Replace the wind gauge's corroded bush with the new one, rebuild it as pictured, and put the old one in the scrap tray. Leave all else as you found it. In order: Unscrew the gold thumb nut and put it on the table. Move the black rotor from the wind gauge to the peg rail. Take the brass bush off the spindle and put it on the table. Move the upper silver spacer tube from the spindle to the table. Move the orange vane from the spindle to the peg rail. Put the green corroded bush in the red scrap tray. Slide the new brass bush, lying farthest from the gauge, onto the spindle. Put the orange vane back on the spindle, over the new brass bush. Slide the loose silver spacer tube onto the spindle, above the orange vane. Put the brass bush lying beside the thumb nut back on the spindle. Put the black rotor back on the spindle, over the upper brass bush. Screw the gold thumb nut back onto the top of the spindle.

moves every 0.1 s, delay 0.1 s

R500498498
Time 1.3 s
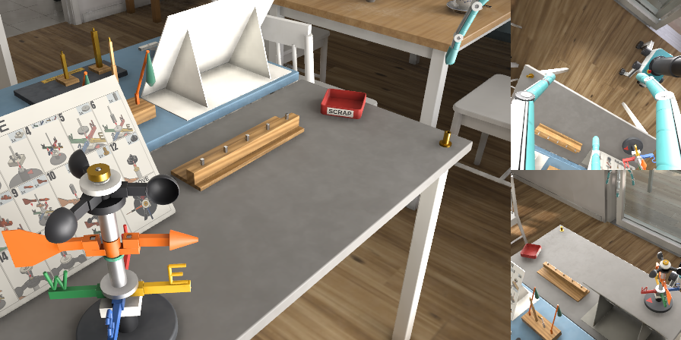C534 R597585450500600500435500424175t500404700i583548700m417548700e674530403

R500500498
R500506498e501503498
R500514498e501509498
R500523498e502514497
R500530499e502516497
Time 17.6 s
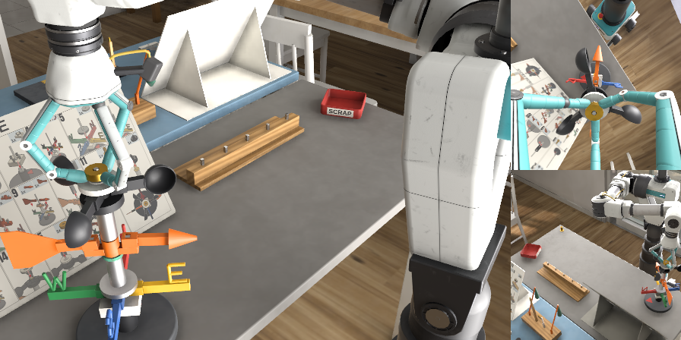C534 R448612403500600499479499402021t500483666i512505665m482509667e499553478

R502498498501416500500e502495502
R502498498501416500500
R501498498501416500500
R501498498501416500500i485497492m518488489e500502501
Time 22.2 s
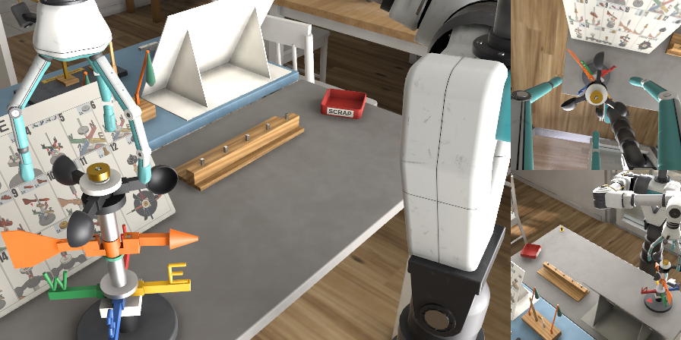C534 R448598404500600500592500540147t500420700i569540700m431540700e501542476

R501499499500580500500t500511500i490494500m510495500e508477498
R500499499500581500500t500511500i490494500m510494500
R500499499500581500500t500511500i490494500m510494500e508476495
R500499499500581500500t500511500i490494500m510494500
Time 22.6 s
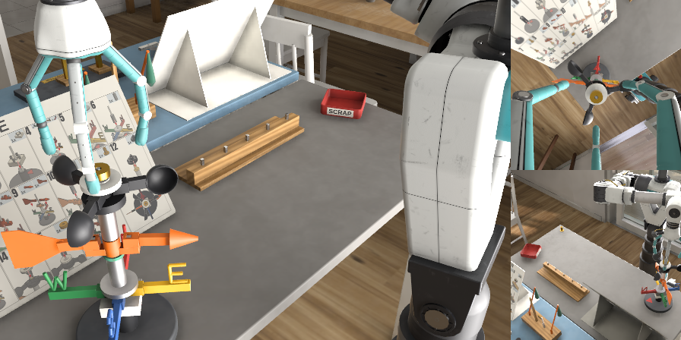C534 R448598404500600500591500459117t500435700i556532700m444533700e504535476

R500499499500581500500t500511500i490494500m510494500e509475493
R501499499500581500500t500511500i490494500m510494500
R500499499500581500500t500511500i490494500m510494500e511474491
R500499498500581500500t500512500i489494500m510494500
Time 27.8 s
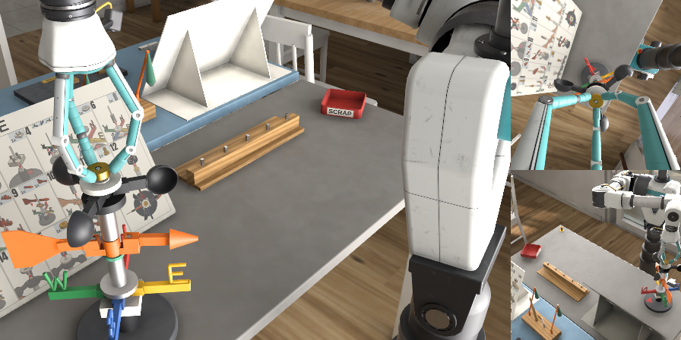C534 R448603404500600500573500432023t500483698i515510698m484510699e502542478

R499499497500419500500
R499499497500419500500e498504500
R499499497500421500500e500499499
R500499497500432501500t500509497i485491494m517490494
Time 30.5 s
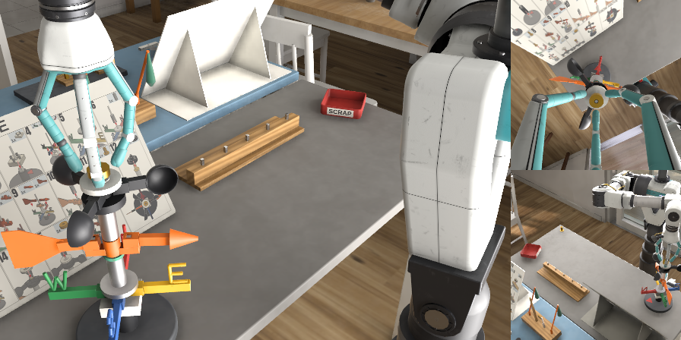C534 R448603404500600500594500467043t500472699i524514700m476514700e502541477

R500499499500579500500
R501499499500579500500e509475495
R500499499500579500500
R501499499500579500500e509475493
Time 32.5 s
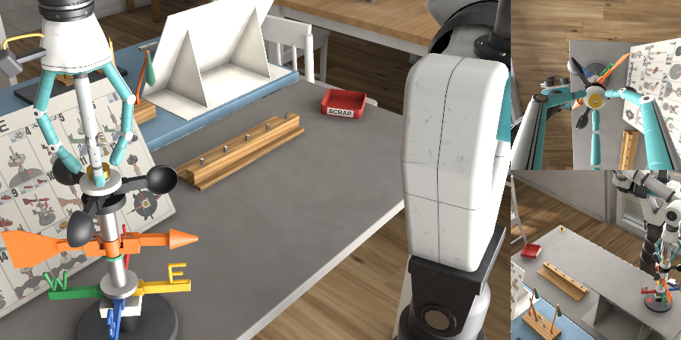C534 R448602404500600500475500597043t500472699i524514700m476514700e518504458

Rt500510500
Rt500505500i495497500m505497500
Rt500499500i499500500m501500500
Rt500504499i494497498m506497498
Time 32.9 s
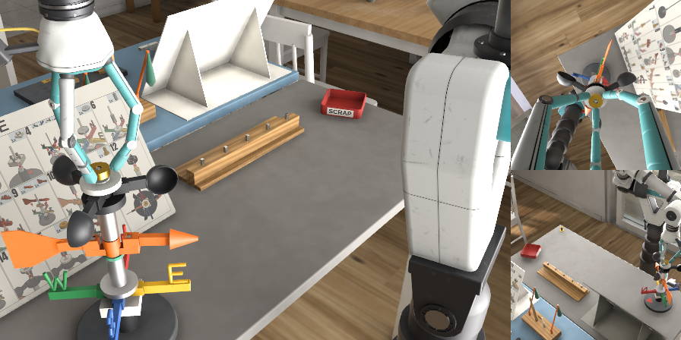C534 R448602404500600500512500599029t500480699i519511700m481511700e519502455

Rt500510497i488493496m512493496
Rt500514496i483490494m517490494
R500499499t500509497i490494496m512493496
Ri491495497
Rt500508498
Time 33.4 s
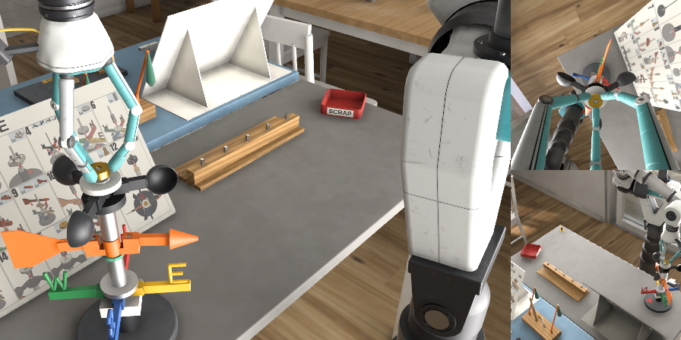C534 R448603404500600500513500599023t500482699i515509699m483510699e519502455

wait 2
R500499499500487500500t500509498i490495497m513493496
R500499499500472500500t500509497i489495496
R501499499500451500500t500510497i489494496m514492495e489517521
R501499499500436500500
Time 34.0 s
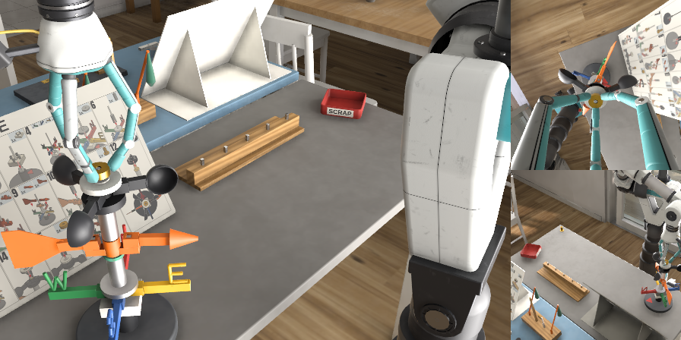C534 R448602404500600500497500600023t500482699i514509698m483510699e518503456

R501499499500425500500i489493496m515492495e485526527
R500499499500420500500t500511497i488492496m516492495
R500499500500418500500e485530526
R500499500500417500500i487493495m516491494
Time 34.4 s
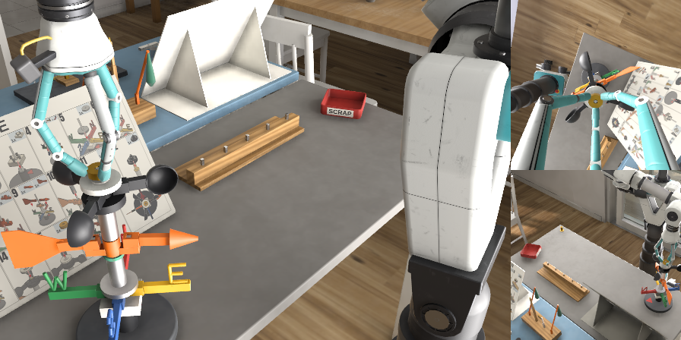C534 R448602404500600500429500570023t500482699i515509698m483509699e514510464

R500499500500417501500t500513496i486493495m517491494e486531522
R500499500500417500500i485493495
R500499500500417500500e487531516
R499499500500417500500
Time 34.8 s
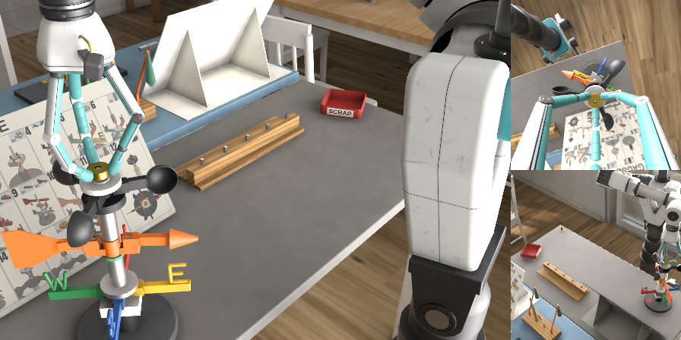C534 R448602404500600500400500490023t500482699i515508699m484509699e510520471

R499499500500417500500e489528511
R499499499500417500500
R499499499500417501500e489527507
R499500499500417501500
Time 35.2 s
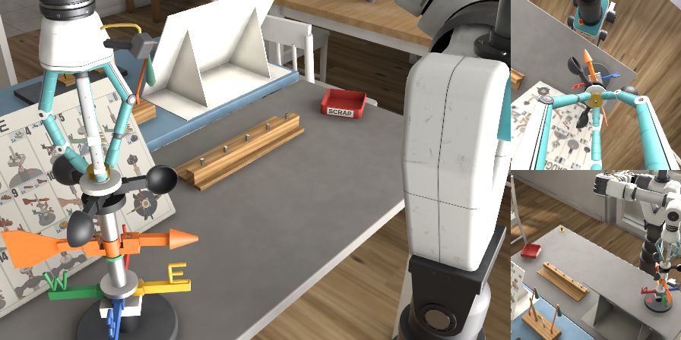C534 R448602404500600500444500417023t500482699i516508699m485510699e506529475

R499500499500417501500e491524505
R499500498501416500500
R499499498501416500500t500512496i483493494m515489494
R499499498501416500500e492523501
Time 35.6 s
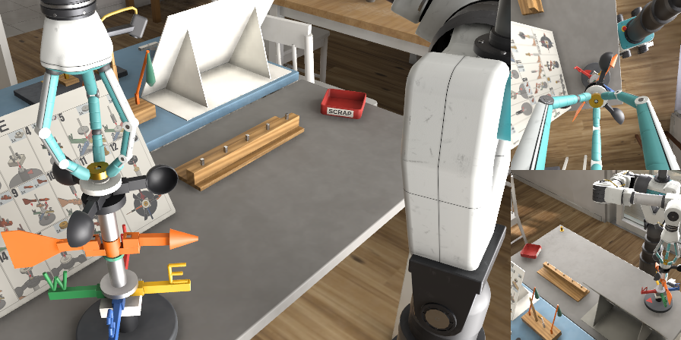C534 R448602404500600500527500404023t500483699i516509699m485510699e504536477

R499500498500417500500
R499500497500417500500e495519501
R500499497500417500500
R500499497500416501500e496514500
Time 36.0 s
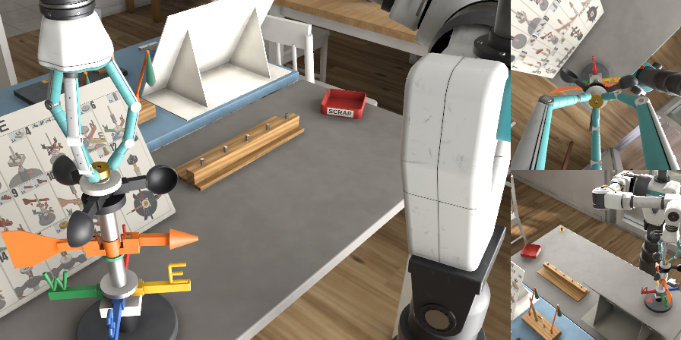C534 R448602404500600500591500459023t500483698i515510699m483510699e501543477

R500499497500416501500e498504501
R500499497500419501500e500502501
R501500497500430500500
R501500497500445500500t500508498i489493496m513493496
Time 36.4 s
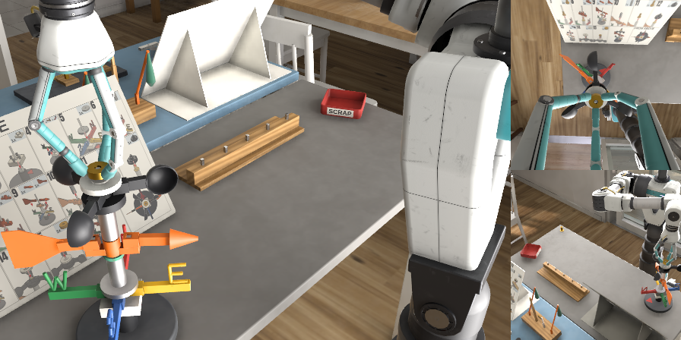C534 R448602404500600500594500534023t500483698i514510699m483509699e500546477

R501500498500465500500t500503499i496498499m505498499
R501499498500481500500t500499500i500501500m499500500
Rt500499500i501501500m499500500
Rt500499500i501501500m498501500
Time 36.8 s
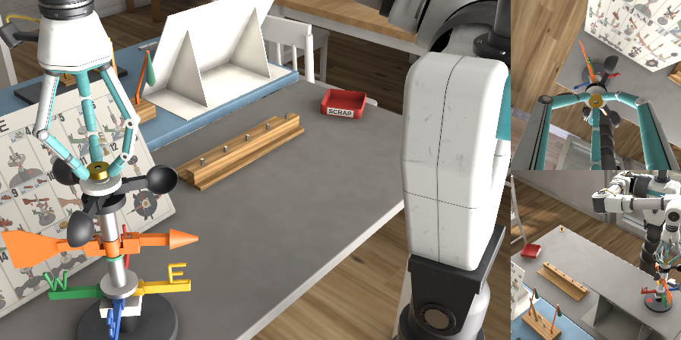C534 R448602404500600500567500574026t500481699i516511699m482510700e500548477

Rt500498500i502501500m498501500
Rt500496500i503502500m497502500
hold
Ri503501500
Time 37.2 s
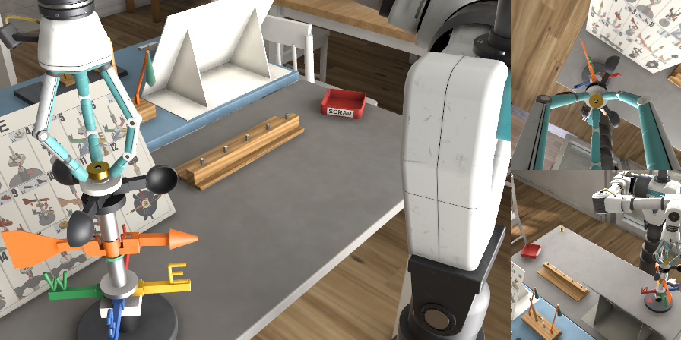C534 R448602404500600500566500575032t500478699i518512699m479512700e500548477

Rt500498500
Ri502500501
Rt500498501
Ri501500500
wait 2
R500500499501516500500e501494499
R500500499500533500500
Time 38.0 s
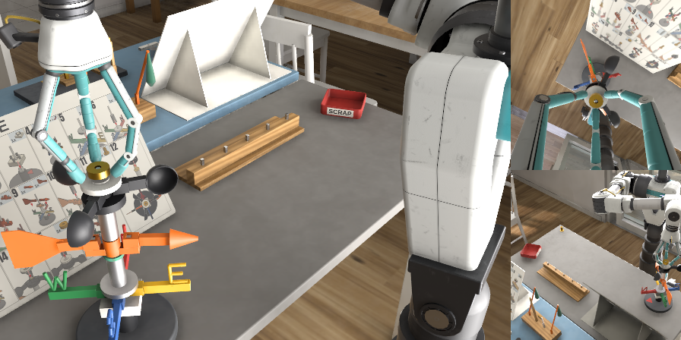C534 R448602404500600500566500575037t500474700i522513699m478512700e500548477

R500499499500553500500
R501499498500566500500e505486501
R501499498500575500500
R501499498500579500500e506478498
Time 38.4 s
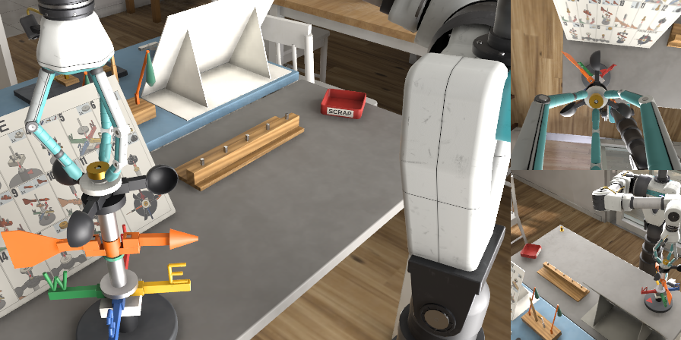C534 R448602404500600500592500540037t500474700i522513699m478512700e501545477

R501499498500580500500
R500499499500581500500
R500499499500581500500e507478496
R500499499500581500500
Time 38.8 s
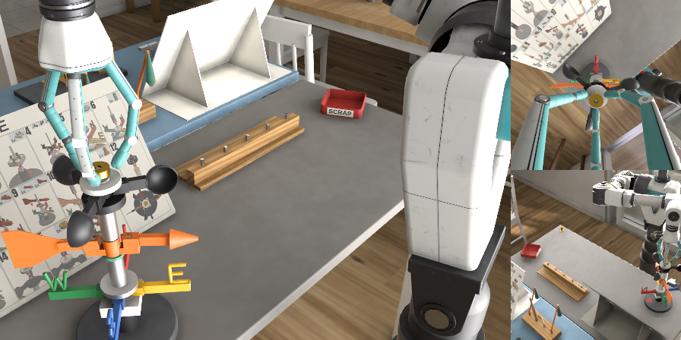C534 R448602404500600500591500459037t500474700i522513699m478512700e503539477

R501499499500581500500e507477494
R500499499500581500500e508476493
R500499499500581500500
R500499499500581500500e510474491
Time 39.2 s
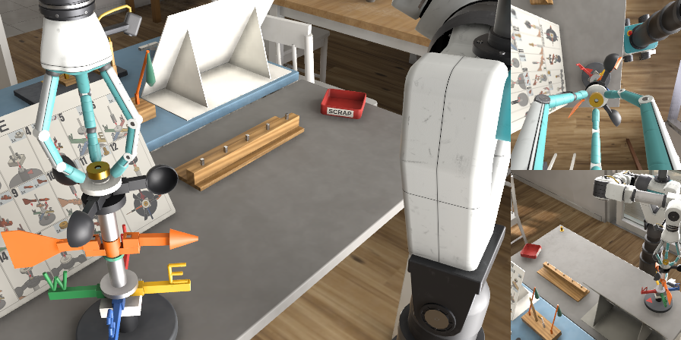C534 R448602404500600500519500402037t500474700i522513699m478512700e505532476

R500499498499581500500
R501499498499581500500e511473489
R501499498499581500500
R501499499500581500500e512471483
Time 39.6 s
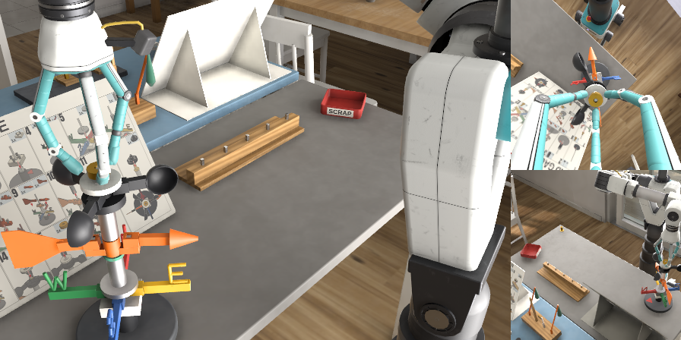C534 R448602404500600500439500421037t500474700i522513699m478512700e508524473

R500499499500581500500
R500499499500581500500e513471478
R500499499500581500500
R500499499500581500500e515471474
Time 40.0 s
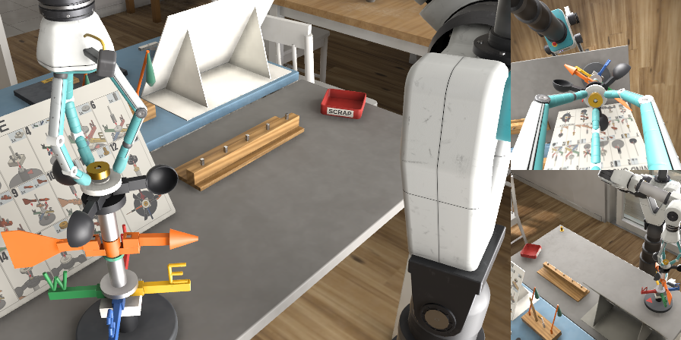C534 R448602404500600500400500494037t500474700i522513699m478512700e512515468

R500499498500581500500
R500498498500581500500e511479477
R500498498500581500500e508487484
R500499499500580500500e506491489
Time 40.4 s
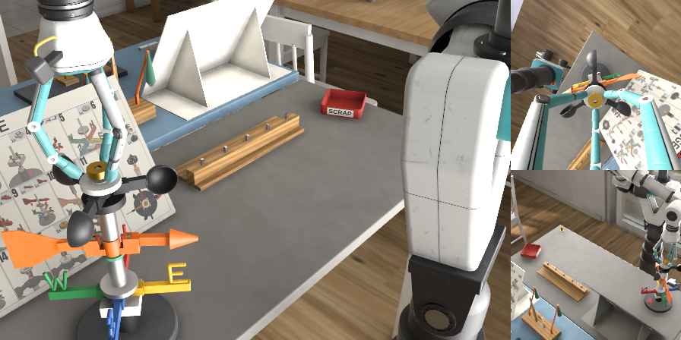C534 R448602404500600500430500571037t500474700i522513699m478512700e517506460

R500499500500573500500e502497495
R500499499500563501500t500503500i498498500m503499500e502497496
R501499499500544500500t500506500i496497500m505498500
hold
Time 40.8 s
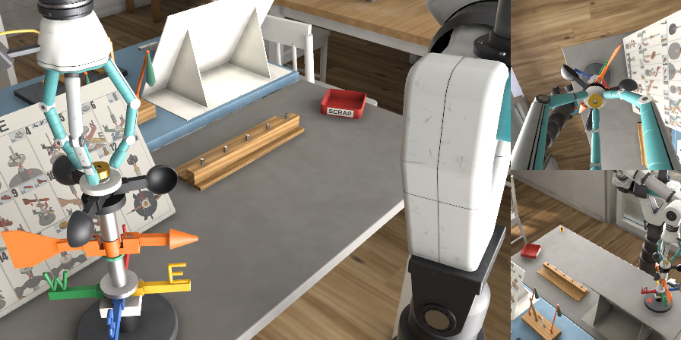C534 R448602404500600500498500600034t500476700i521512699m480512700e518504457

Rt500504500i496498500m504498500
Rt500503499i496498499m504497499
Rt500507497i492495497m509494496
Rt500506498i494497498m508495497
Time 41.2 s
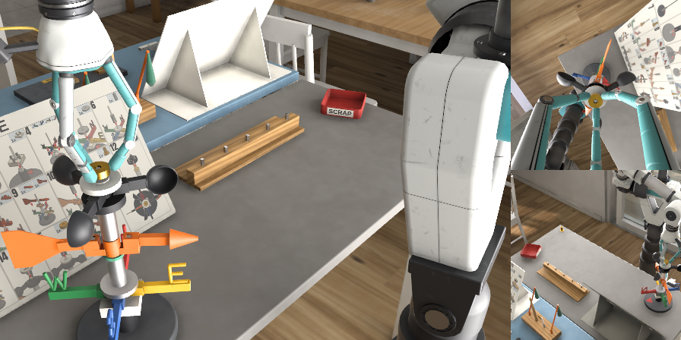C534 R448602404500600500513500599024t500482699i516509699m484510699e518503456

Rt500506498i493496498m509494497
Rt500507498i491495497m510493496
Rt500508498i490495497m511492496
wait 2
R501499498500487500500
R501499498500472500500
R501499499500451500500e489517520
R501499499500436500500
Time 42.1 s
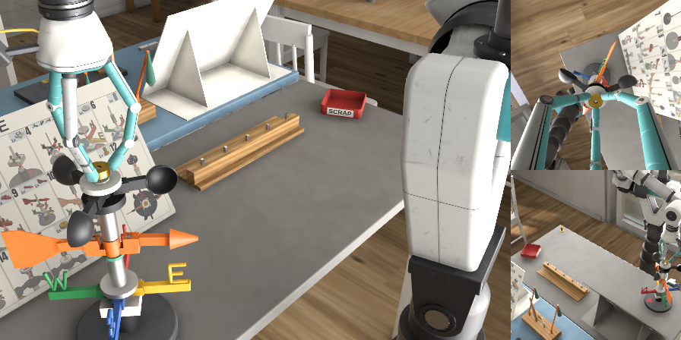C534 R448602404500600500497500600023t500482699i515509699m483510699e518505458

R501499499500425501500
R501499499500420501500m512494496e485530527
R501499499500418500500
R500499499501417500500e485531519
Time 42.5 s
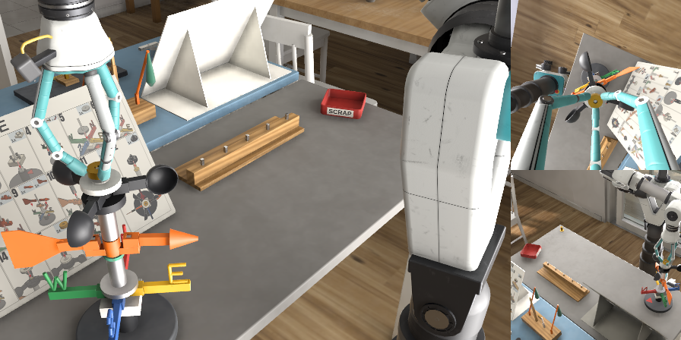C534 R448602404500600500437500577023t500482699i515509699m483509699e514512466

R500499500501417500500t500509497i490494496m514493495
R500499500500417500500t500511496i488493495m516492494e487530517
R500499500500417500500t500509497i490494496m514493495
R500499500500417500500t500511497i487494496m515492495e488530513
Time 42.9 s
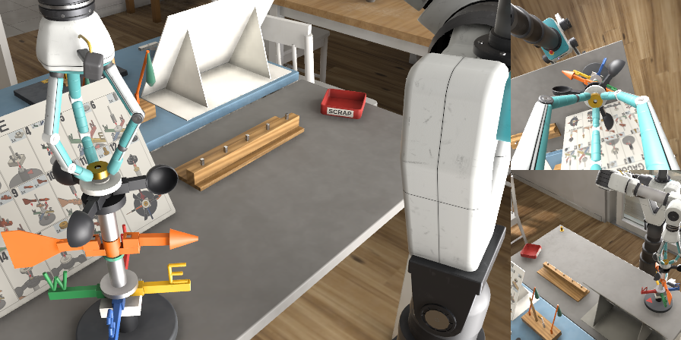C534 R448602404500600500400500490023t500482699i515508698m484510699e509521471

R499499499500417500500t500512496i485493494m516491494
R499499499500417500500e490528509
R499499499500417500500
R499499499500417501500i485493495e491524505
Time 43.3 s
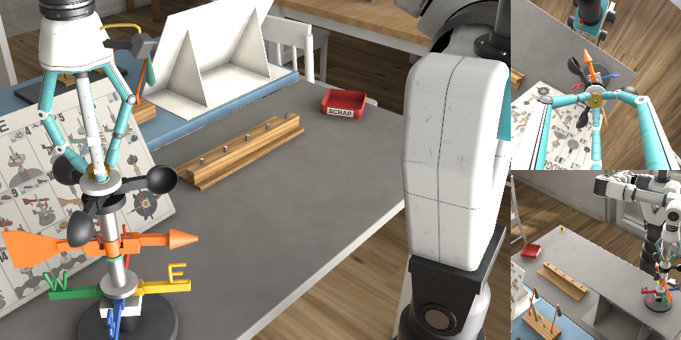C534 R448602404500600500444500417023t500482698i516508698m485510699e506530475

R499499499500416501500
R499499499500416501500
R499499498500417500500e493523503
R499499498501417500500
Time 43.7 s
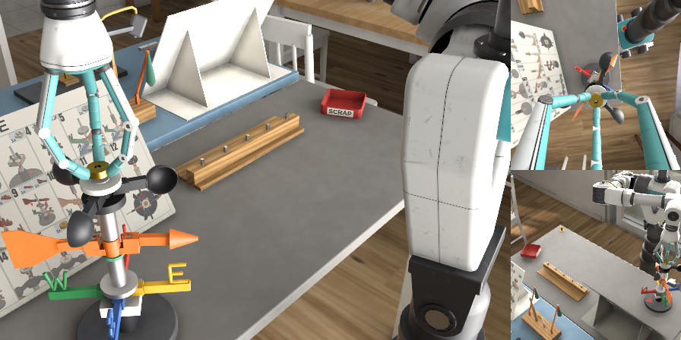C534 R448602404500600499528499404023t500483698i516509699m485511699e503538477

R499499498501417501500
R500499497501416501500t500510497i484492494m515489494e494519500
R500499498500416501500
R500499497500417500500e498504499
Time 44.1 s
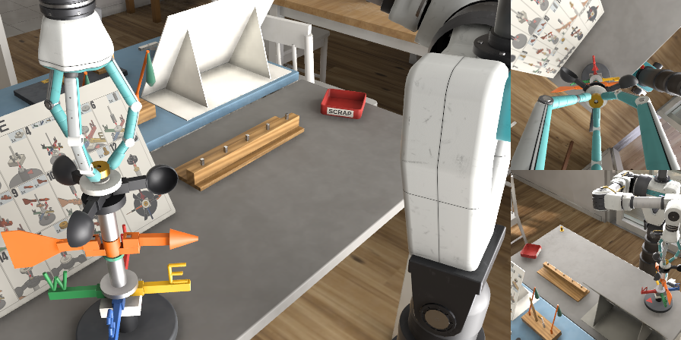C534 R448602404500600500591500460023t500483698i515509698m484510699e501544478

R500499497500417500500e499500500
R500499497500419500500
R500499497500430500500
R500499498500444500500t500508498i489494496m513492496
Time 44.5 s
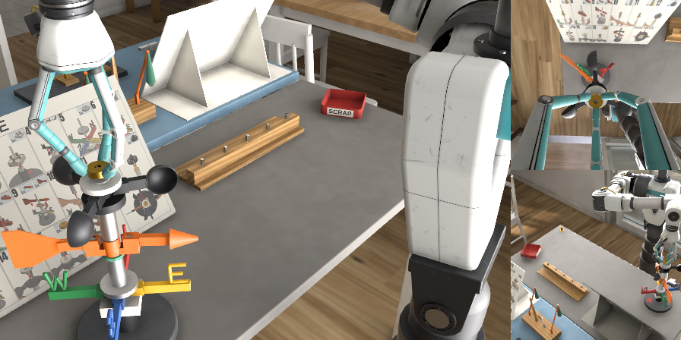C534 R448602404500600500590500543023t500483698i515509698m484510699e500546477

R501499498500464500500t500503500i496498499m504497499
Rt500499500i501500500m499500500
Rt500499500i501501500m499501500
Rt500498500i502501500m499501500
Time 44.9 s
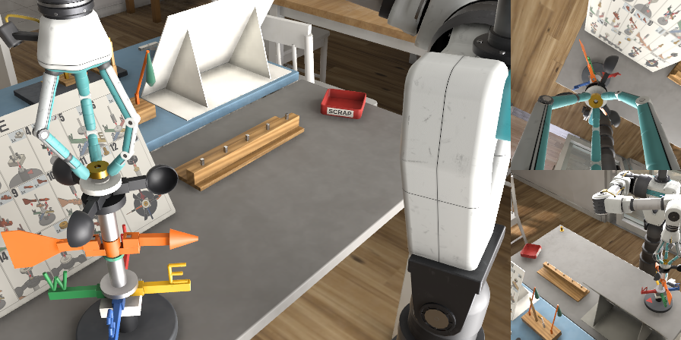C534 R448602404500600500568500574025t500482699i516510699m483510699e500549477

Rt500498500i502501500m498501500
Rt500497500i502501500m498501500
R500499499m498501500
Rt500498500i502501500m498501500
Rt500498501i502501501
Rt500498501i502501501m498500500
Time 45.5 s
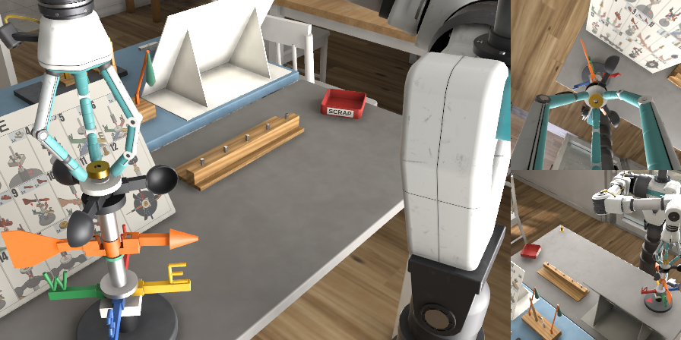C534 R448602404500600500566500575034t500477699i520512699m479513699e500549477

Rm499500500
Rt500499500i501500500
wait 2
R500499498500515501500e502494501
R500499498501532500500
R501499498501552500500
R501500498500564500500e505486501
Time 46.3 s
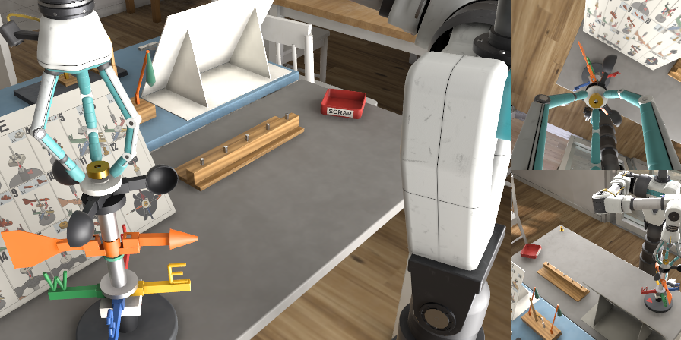C534 R448602404500600500574500567037t500475700i522513700m478512699e500548477

R500500499500572500500
R500499499500576500500
R500498499500577500500e506481499
R501499498500578500500
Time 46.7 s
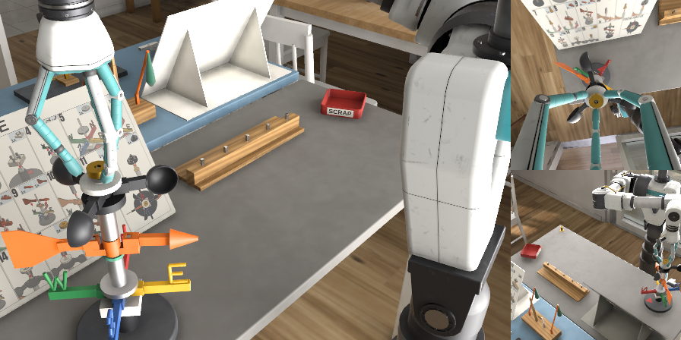C534 R448602404500600500599500514037t500475700i522513700m478512699e501543477

R501499499500578500500e507478498
R501500499500578500500
R500499499500578500500e508477496
R500499499500578500500
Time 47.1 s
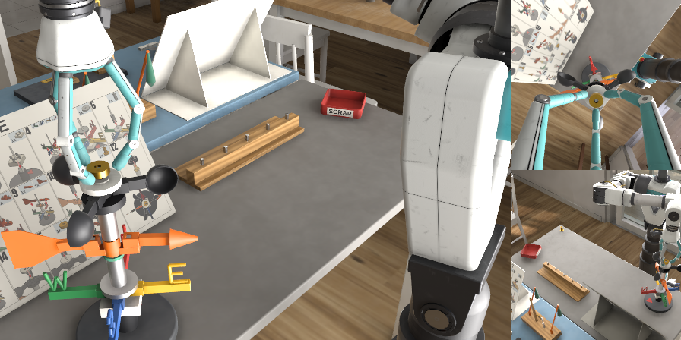C534 R448602404500600500571500429037t500475700i522512700m478512699e503537477

R500498498500578500500e509476494
R500499499500578500500
R501499498500578500500e509476492
R500499498500578500500
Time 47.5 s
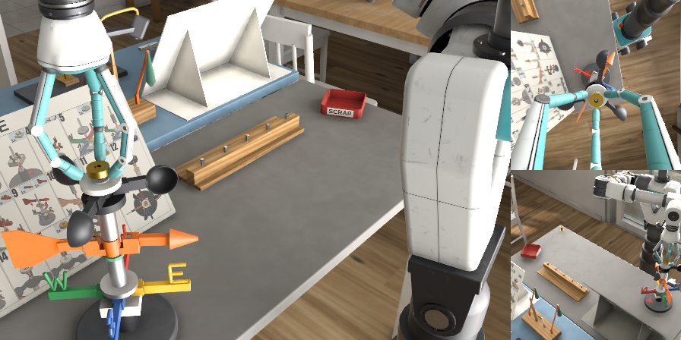C534 R448602404500600500507500400037t500475700i522512700m478512699e506530475

R500499498500578500500e510475489
R500499499500578500500e511473486
R500499499500578500500
R500499499500578500500e513472484
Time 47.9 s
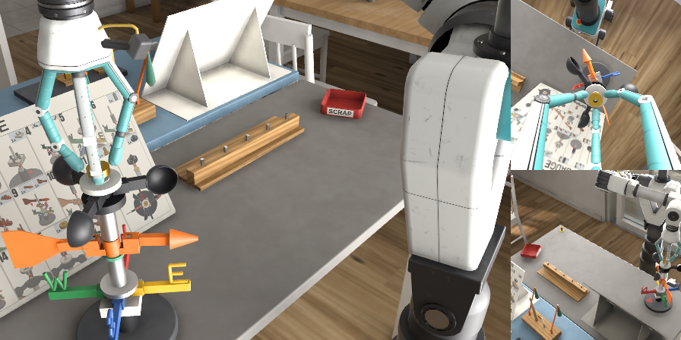C534 R448602404500600500432500427037t500475700i522512700m478512699e509522472

R500499499500578500500
R500499499500577500500e513473480
R501499499500570501500
R501499499500561501500t500503500i498499500m502499500
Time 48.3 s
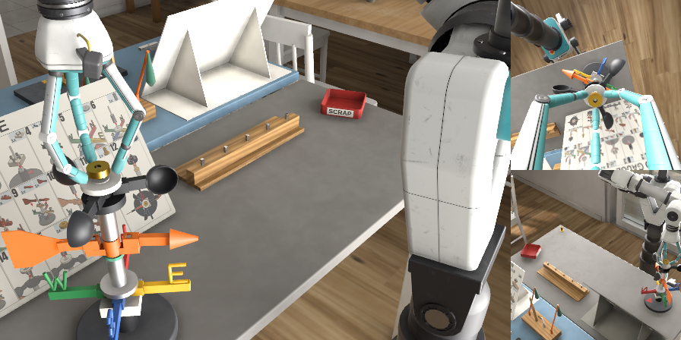C534 R448602404500600500400500500037t500475700i522513700m478512699e513513466

R501499499500542501500t500505500i496498500m504498500
Rt500505500i496498500
R500499499500510500500t500504500i496498500m504498500
Rt500503499i497498499m503498499
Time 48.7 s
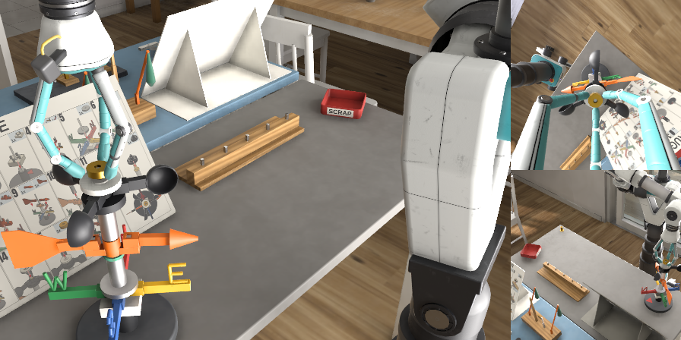C534 R448602404500600500420500559030t500479700i519511699m482511699e516508462

Rt500507497i492495497m508495497
Rt500510497i490494496m510494496
hold
Rt500510498i490495497m511494497
Rt500510497i490494497
Ri489494497
Rt500511497m512493496
